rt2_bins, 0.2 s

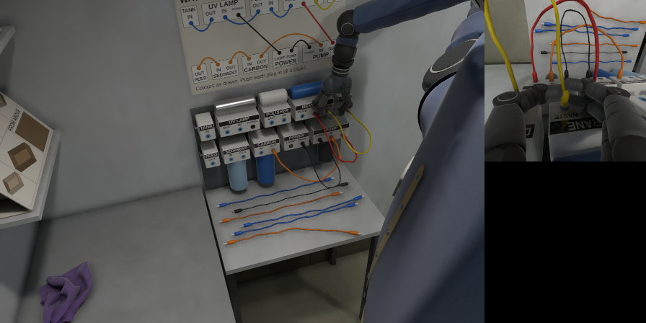R 459 -839 1061, 14 7 -99, 80 57 16, 3, tips 0 -15 158, 15 7 160, -15 15 160. Base. Camera 152 473 1883, 38 -70 -61, -91 -41 -9

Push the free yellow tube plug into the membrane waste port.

0 129 126 128 128 128 128 255 128 128 128 128 127 128 128 128 128 128 128 128
